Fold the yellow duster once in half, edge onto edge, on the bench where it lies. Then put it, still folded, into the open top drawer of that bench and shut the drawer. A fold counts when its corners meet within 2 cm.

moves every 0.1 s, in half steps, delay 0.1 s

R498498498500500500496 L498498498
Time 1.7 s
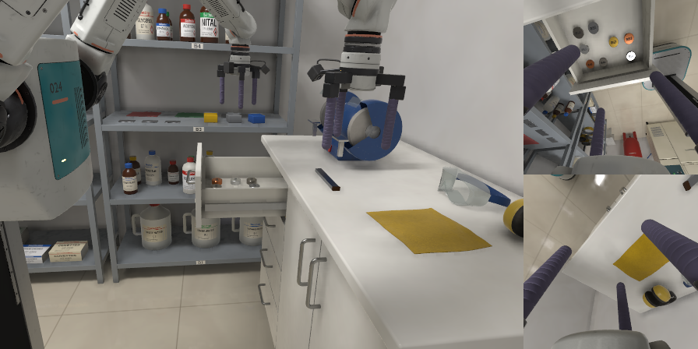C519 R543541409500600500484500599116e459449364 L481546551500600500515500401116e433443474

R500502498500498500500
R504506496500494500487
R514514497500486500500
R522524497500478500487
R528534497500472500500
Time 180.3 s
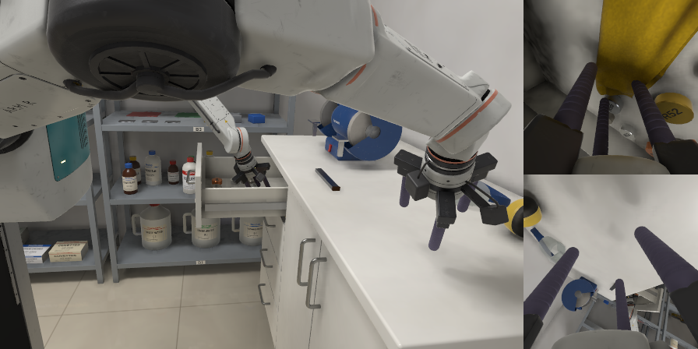C519 R580569388526583549477555419095e482493305 L505628555539587532434550444060e410505554

L494506506500500500509
L494506508
L494506508498500500505
L494504508
L494506506500498500506
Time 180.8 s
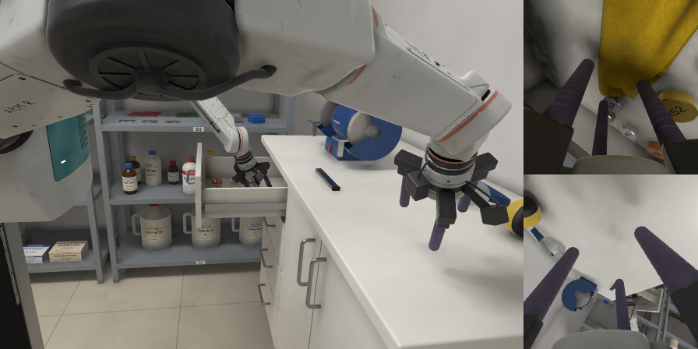C519 R580569388526583549477555419095e482493305 L504628556539587531434550444072e410505554

L494506506
hold
L494506504
hold
hold
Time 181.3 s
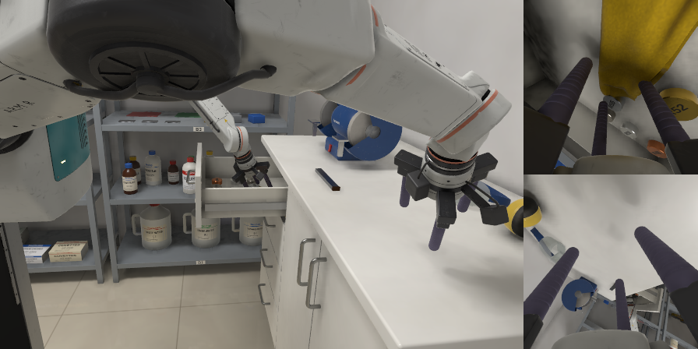C519 R580569388526583549477555419095e482493305 L504627557538587532434550444077e410505554

hold
L498498500
L496498502
L496492500
L494480498
L490470498
L482466497
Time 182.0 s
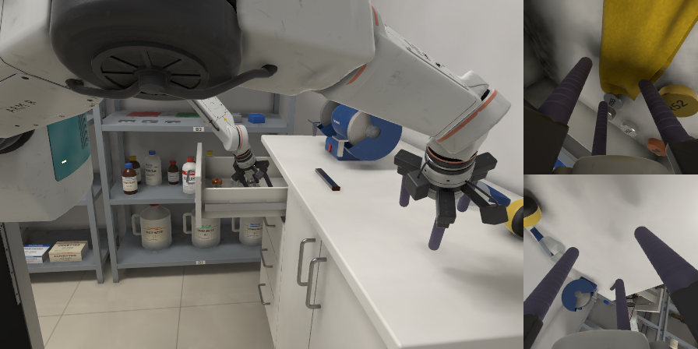C519 R580569388526583549477554419095e481493305 L503626557538587532434550443077e408504554

L480462497
L480462497
L482470497500500500500e470500505
L486478497e480504503
hold
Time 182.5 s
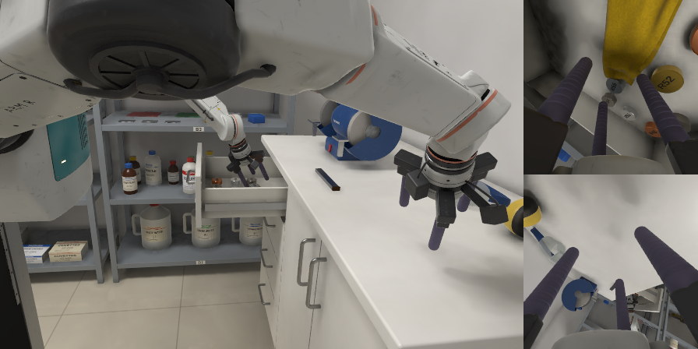C519 R580569388526583549477554419095e481493305 L499617557539587531434550444077e397503556

hold
hold
hold
L496496498498500498496
L492496498494498494487
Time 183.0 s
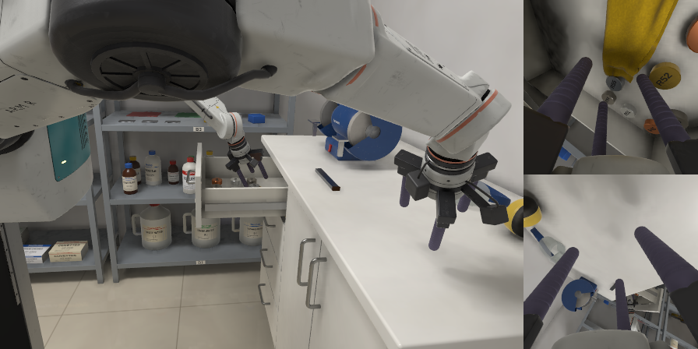C519 R580569388526583549477554419095e481493305 L498616557539587531434550443077e395504556

L490496498490494490500
L488496495487492485484e460522506
L486496493485492485500e472504501
L488496493487492485500e478490499
L486498493485490483489e488480495
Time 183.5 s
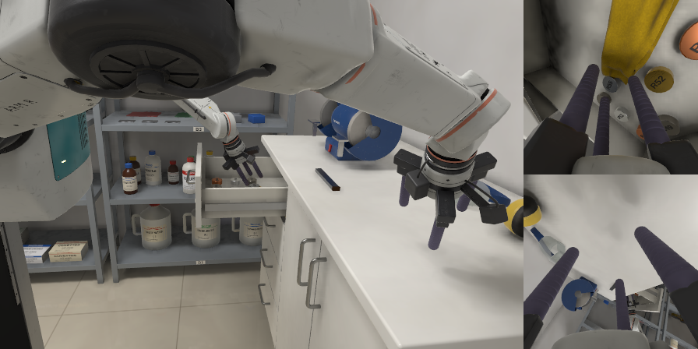C519 R580569388526583549477554419095e481493305 L496615556547585524444550434052e385507557

L484498491483490481500e486476495
L484496493483490481487e490472494
L486496493483490481500e500468492
L486498493483490483490e506472492
L488498493485492485500e504478494
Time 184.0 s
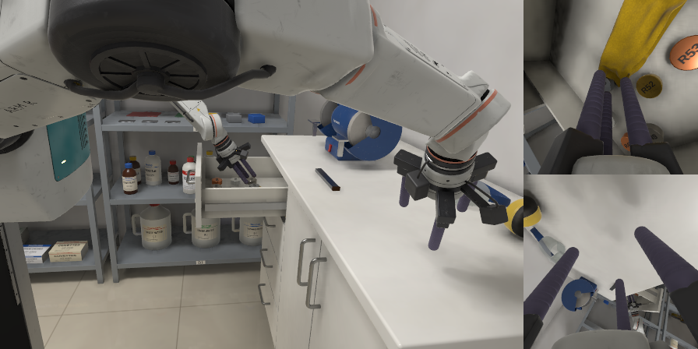C519 R580569388526583549477554419095e482493305 L493615554558580517458547422029e383499556

L488498493487494487500e504484496
L490498496488494489497e502492498
L496498496494496494500e502496500
L498498498498498498500
hold
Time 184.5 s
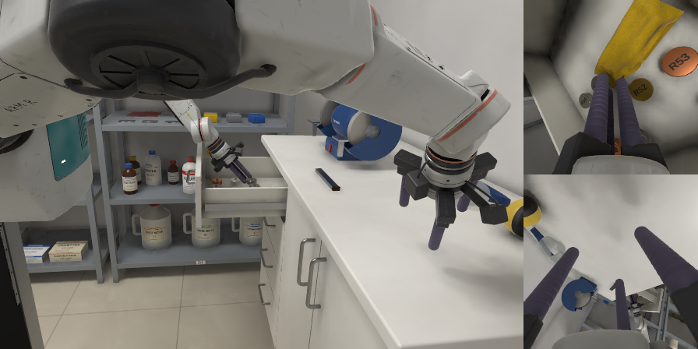C519 R580569388526583549477554419095e482493305 L491616553565575511467541415016e383495555

hold
L498496498
hold
L496496498
L494490500502502502500
L488482499502506506500
L482472495503512514500
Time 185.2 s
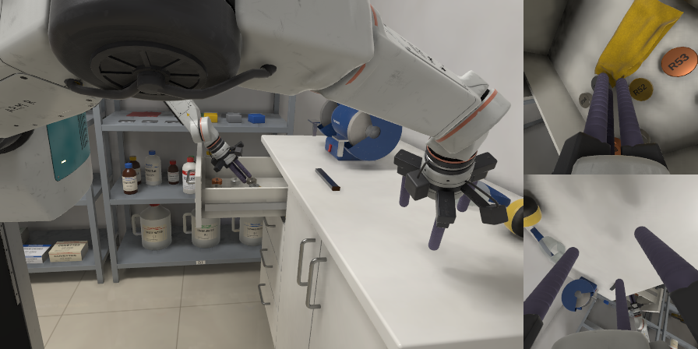C519 R580569388526583549477554419095e482493305 L491615553565575512467541415016e383494554

L476464495503516520500
L474460495505518520500
L474458495505518520500
L472460497503516520500
L470460497503516520500e570422423
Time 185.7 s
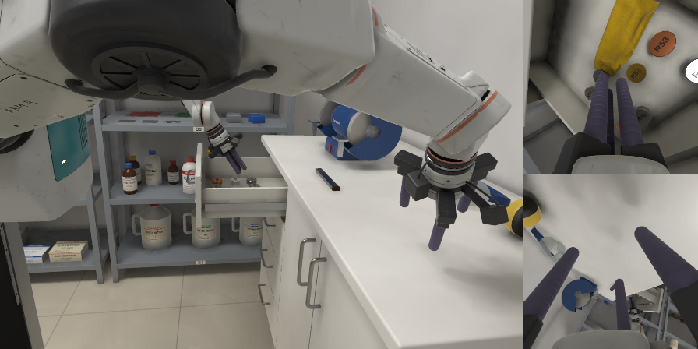C519 R580569388526583549477554419095e482493305 L484605553551586506447537424016e399466538

L468462497505516520500e572430417
L458460496505518520500
L438462495505518522500e556442411
L418464496505516522500e552450410
L406466498503516520500e544460414
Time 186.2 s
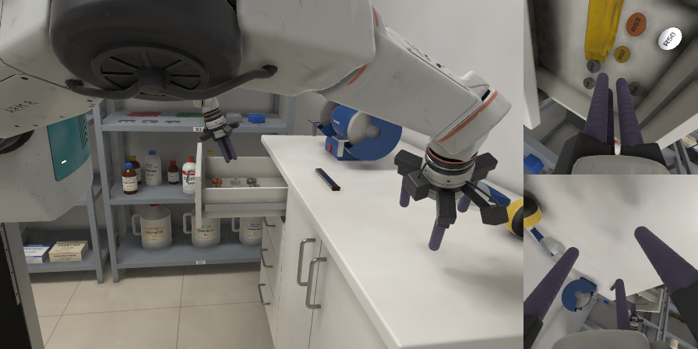C519 R580569388526583549477554419095e482493305 L474596552536593504431530434016e410451520

L398472495503514518500e536470424
L394480493503512516500e529478435
L394486491501510512500e522484451
L392496489500506508500e511490471
L398508487e504498492
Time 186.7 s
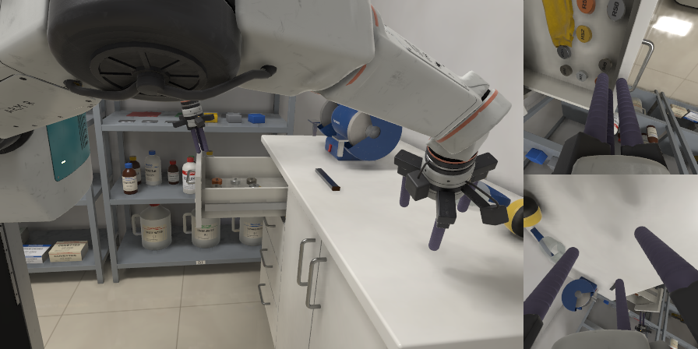C519 R580569388526583549477555419095e482493305 L447589551523597503420521444016e415443501

L411528486e501508518
L426550489e502522544
L446570491e503536570
L466582496e504548582
L480582497e512556579
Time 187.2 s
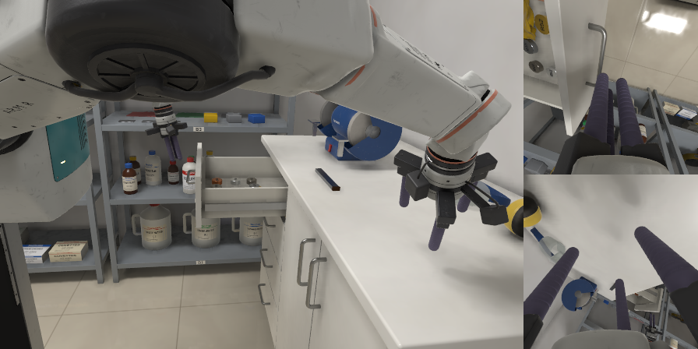C519 R580569388526583549477555419095e482493305 L424602548521598502419519445016e413449515

L494576498e529560563
L506562500e542556544
L516546501502500500500e545544524
L526524503e534528510
L536510504e522512501
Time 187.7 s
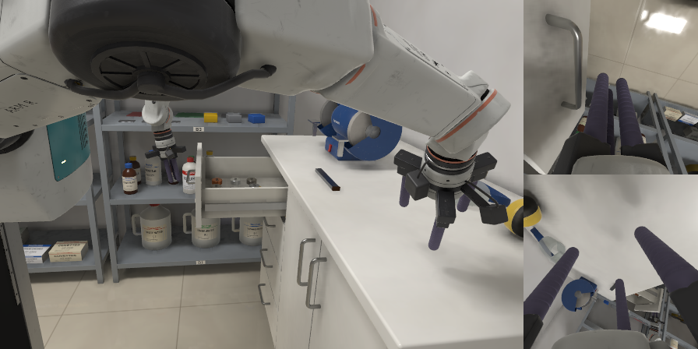C519 R580569388526583549477554419095e482493305 L425619548521598502419519445016e421461526

L546502506502500496500
L554500507502500492500
L572498509503500486500
L584498512503500482500
R500500500 L588498512503502480500
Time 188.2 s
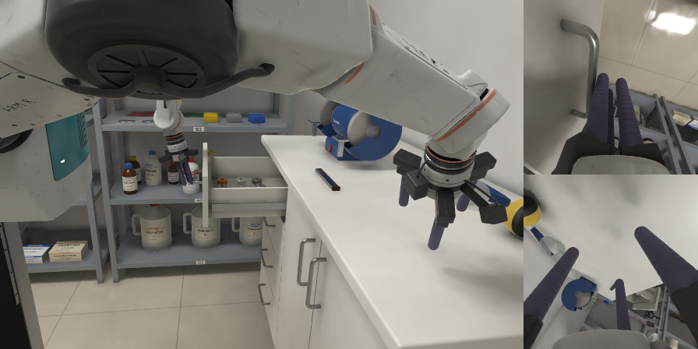C519 R580569388526583549477554419095e482493305 L440621550527596504420525445015e425465526

L590498512503502478500
L588498512503500478500e509520512
L587498514505500478500e514522511
L587498514505500480500
R498498496 L587498514503500480500
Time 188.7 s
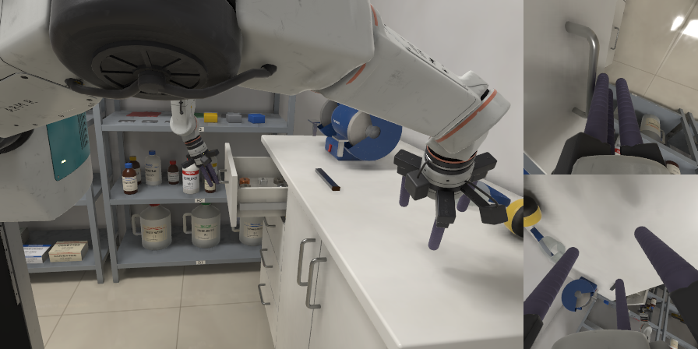C519 R580569388526583549477554419095e482493306 L465622554545589507426542447015e429470529

L588498512503500478500
L586498512505500478500
L584498512505500480500
L580498512503500482500
L572498511503500484500
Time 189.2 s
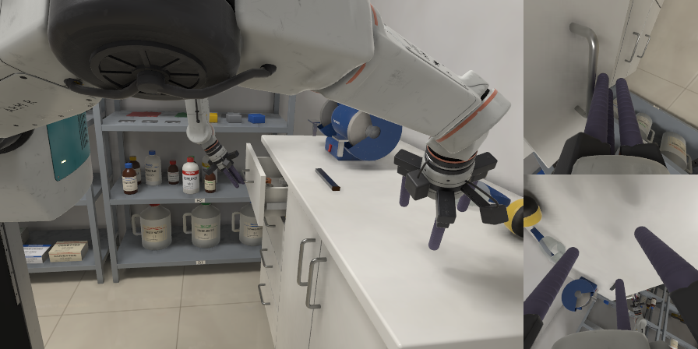C519 R580569388526583549477554419095e481493305 L489622558561579509436556448016e435478531

L562498509502500490500e514526507
L548496506e510518502
L536496504500500498500e512512499
L522496501
L512496501
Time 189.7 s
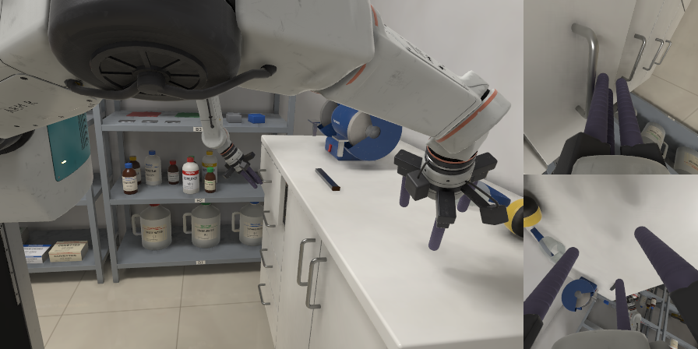C519 R580569388526583549477554419095e481493305 L504623560566574510439560448016e438482531

hold
hold
hold
L502496500
L508496500
L512496501
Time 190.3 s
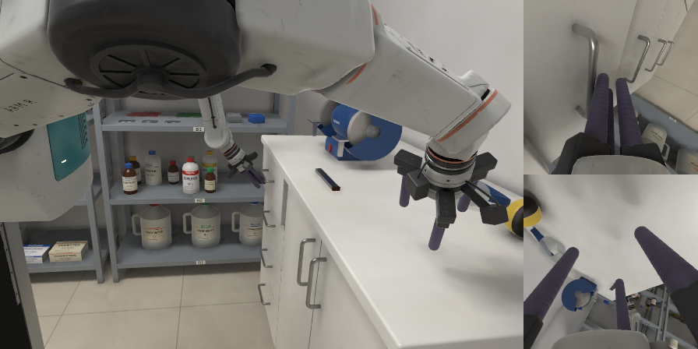C519 R580569388526583549477554419095e481493305 L506623560566574510439561448015e438483531

L512496501
L510496500
L508496500
L506498500
L508498500
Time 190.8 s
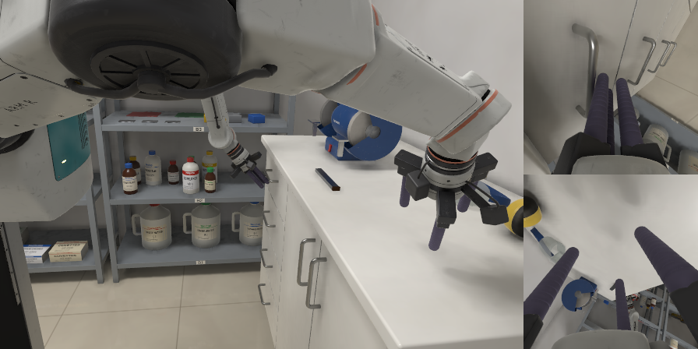C519 R580569388526583549477554419095e481493305 L509623561566574510439561448016e439483531

L512496501
L516496501
L518496501
L498496498
L496494498
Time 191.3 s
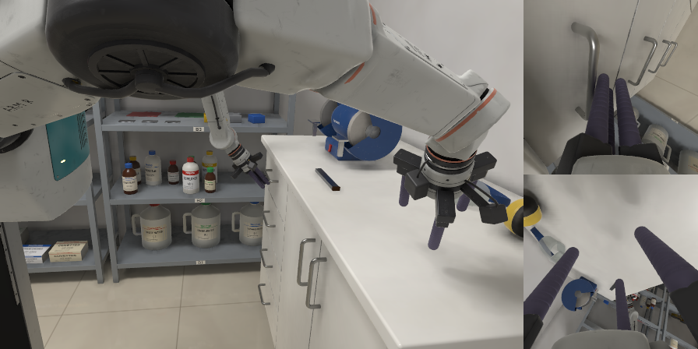C519 R580569388526583549477554419095e482493305 L509623561566575510439560448014e439484531

R498498498
hold
L500492498
hold
L496490496
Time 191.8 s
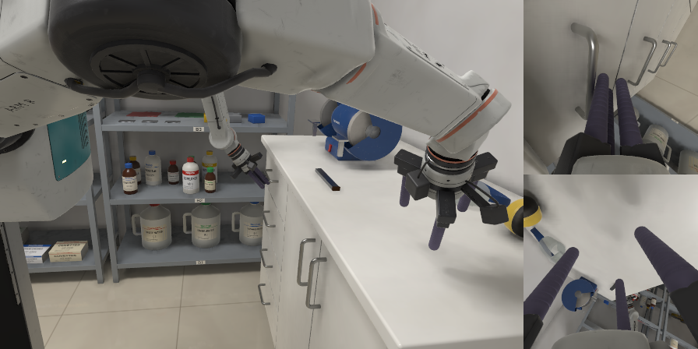C519 R580569388526583549477554419095e481493305 L509623561566575510439560448015e439484531

L486486495
L468480493
L446474489
L430470489500500498540
L421468486500500500540
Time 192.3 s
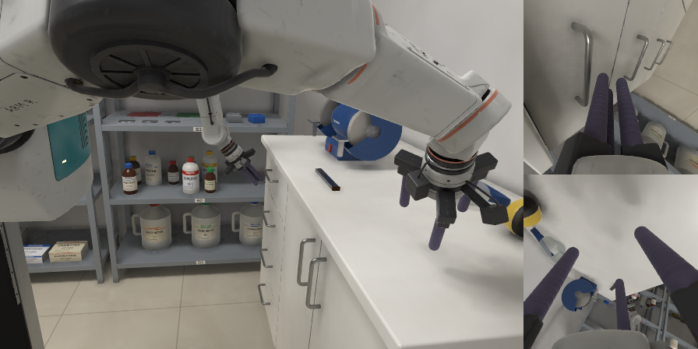C519 R580569388526583549477554419095e481493305 L501619559566574510440561448016e436479530

L417468486500500500540
L423468486500500500540e458466502
L436474489500500500537
L458484492
L476492495
